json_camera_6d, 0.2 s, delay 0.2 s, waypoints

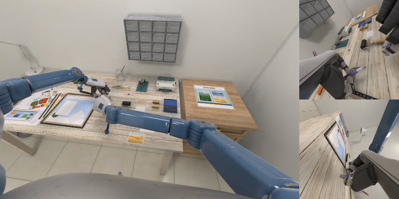R -307 58 885, 1 5 100, -91 -41 3, 1, tips 21 51 176, 23 83 178, 9 64 89, -14 61 80, -31 59 72. L -392 -25 1024, 0 71 70, -86 36 -36, 0, tips 24 -51 154, 26 -81 156, 9 -63 89, -14 -61 79, -32 -59 72. Camera 1496, 0 -71 -71
{"right": {"position": [-0.307, 0.058, 0.885], "rotation": [-0.413, 0.910, -0.038, -0.911, -0.412, 0.028], "gripper": 0.001, "thumb": [0.021, 0.051, 0.176], "index": [0.023, 0.083, 0.178], "middle": [0.009, 0.064, 0.089], "ring": [-0.014, 0.061, 0.080], "little": [-0.031, 0.059, 0.072]}, "left": {"position": [-0.392, -0.025, 1.024], "rotation": [0.512, 0.603, -0.612, -0.859, 0.364, -0.361], "gripper": 0.000, "thumb": [0.024, -0.051, 0.154], "index": [0.026, -0.081, 0.156], "middle": [0.009, -0.063, 0.089], "ring": [-0.014, -0.061, 0.079], "little": [-0.032, -0.059, 0.072]}}

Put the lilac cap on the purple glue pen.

{"right": {"position": [-0.273, 0.050, 0.850], "rotation": [-0.920, 0.361, -0.154, -0.364, -0.931, -0.013], "gripper": 0.001, "thumb": [0.022, 0.058, 0.175], "index": [0.023, 0.078, 0.177], "middle": [0.009, 0.064, 0.089], "ring": [-0.014, 0.061, 0.080], "little": [-0.030, 0.059, 0.073]}, "left": {"position": [-0.360, -0.017, 1.001], "rotation": [0.515, 0.601, -0.611, -0.851, 0.445, -0.279], "gripper": 0.000, "thumb": [0.026, -0.061, 0.149], "index": [0.028, -0.070, 0.151], "middle": [0.009, -0.063, 0.090], "ring": [-0.014, -0.062, 0.079], "little": [-0.031, -0.059, 0.072]}}
